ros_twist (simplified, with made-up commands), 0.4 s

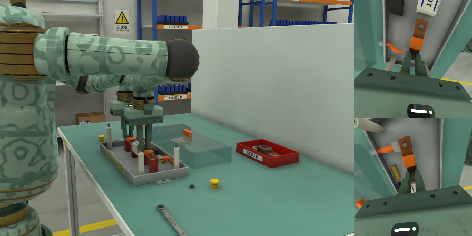R 407 -51 68, 0 0 -100, -100 0 0, 12. L 407 105 66, 0 0 -100, -100 -1 0, 12. Base. Camera 25 -1007 392, 45 87 -22, 89 -46 0

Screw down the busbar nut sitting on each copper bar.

right_twist: {linear: {x: 0.000, y: 0.000, z: 0.000}, angular: {x: -0.01, y: -0.01, z: -0.02}}
right_gripper: {position: 0.027}
left_twist: {linear: {x: 0.001, y: 0.000, z: 0.002}, angular: {x: 0.00, y: 0.01, z: -0.02}}
left_gripper: {position: 0.027}
cmd_vel: {linear: {x: 0.000, y: 0.000}, angular: {z: 0.000}}
